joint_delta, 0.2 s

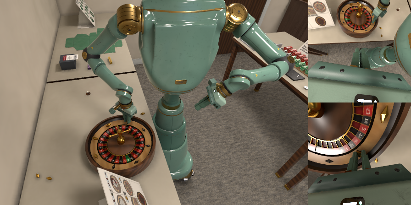R joints -28 45 -23 124 50 -92 108, 157 -285 910, 0 0 -100, -65 -76 0, 13. L joints 51 46 -71 124 101 -69 -12, 309 45 1137, -9 -65 -75, -99 15 0, 4. Torso joints 542. Base. Camera 913 -245 1754, -72 11 -68, 12 99 3

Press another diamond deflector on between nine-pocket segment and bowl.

R500498498496495504498487 L500500500500500500500503
